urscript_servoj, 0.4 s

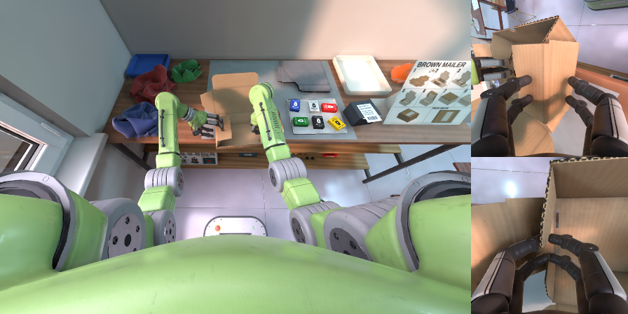R joints -12 11 42 51 35 -125 -42, 585 -129 37, 9 -13 -99, -10 99 -14, 0, tips 19 -9 144, 18 5 142, -18 6 142, -18 -8 143. L joints 7 5 43 54 84 -124 -41, 564 95 67, 7 -65 -76, -7 76 -65, 56, tips 18 36 147, 18 -36 146, -18 -36 147, -18 36 147. Torso joints 699. Base. Head 0 64. Camera 92 1 725, 44 0 -90, 0 -100 0
servoj([-0.2049, 0.1942, 0.7316, 0.8851, 0.6172, -2.1780, -0.7381]) # right
rq_move(255) # right
set_thumb([0.019, -0.009, 0.144]) # right
set_index([0.018, 0.005, 0.142]) # right
set_middle([-0.018, 0.006, 0.142]) # right
set_ring([-0.018, -0.008, 0.143]) # right
servoj([0.1272, 0.0884, 0.7469, 0.9397, 1.4728, -2.1598, -0.7085]) # left
rq_move(141) # left
set_thumb([0.018, 0.036, 0.147]) # left
set_index([0.018, -0.036, 0.146]) # left
set_middle([-0.018, -0.036, 0.147]) # left
set_ring([-0.018, 0.036, 0.147]) # left
set_torso([0.699])
set_base([0.000, 0.000, 0.0000])
set_head([0.0011, 1.1164])

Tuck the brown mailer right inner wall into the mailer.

servoj([-0.2138, 0.2088, 0.7052, 0.8705, 0.6005, -2.1472, -0.7439]) # right
rq_move(254) # right
set_thumb([0.019, -0.002, 0.141]) # right
set_index([0.018, -0.001, 0.140]) # right
set_middle([-0.018, -0.002, 0.139]) # right
set_ring([-0.018, 0.004, 0.138]) # right
servoj([0.1171, 0.0951, 0.7363, 0.9347, 1.4501, -2.1546, -0.7120]) # left
rq_move(171) # left
set_thumb([0.018, 0.036, 0.146]) # left
set_index([0.018, -0.027, 0.146]) # left
set_middle([-0.018, -0.035, 0.147]) # left
set_ring([-0.018, 0.037, 0.146]) # left
set_torso([0.698])
set_base([0.000, 0.000, 0.0003])
